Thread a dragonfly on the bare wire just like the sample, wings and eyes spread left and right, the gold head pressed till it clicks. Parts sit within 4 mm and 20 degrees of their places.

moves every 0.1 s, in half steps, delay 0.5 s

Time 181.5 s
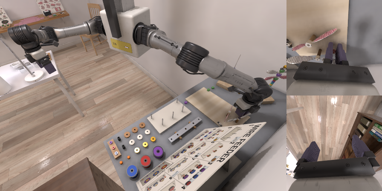C547 R363596398500600500579500439094e335578469 L616657351500600500596500527012e543577368

L504426544500490500500
L508426559502488501500
L508428570502488501500
L510432577500488500500
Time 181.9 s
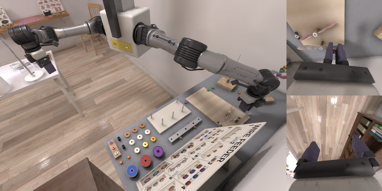C547 R363596398500600500579500439094e335578469 L616646352500600500596500527012e541572367

L509436581500488500500
L508440583502488501500
L510444585502486501500
L511448586500486500500
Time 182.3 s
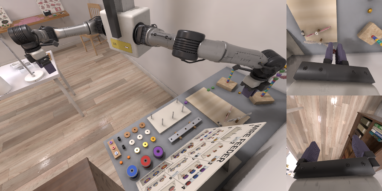C547 R363596398500600500579500439094e335578469 L617629363500600500594500534012e538564368

L513452589500488500500
L511456592502488501500
L511464592502488501500
L510472585500490500500e533490521
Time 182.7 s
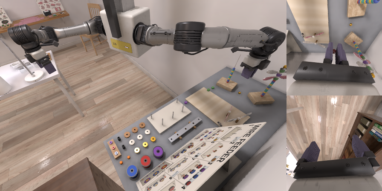C547 R362596398500600500579500439094e335578469 L619614383501600500590500544012e539556371

L507490568500492500500
L504502544
L503504522
hold
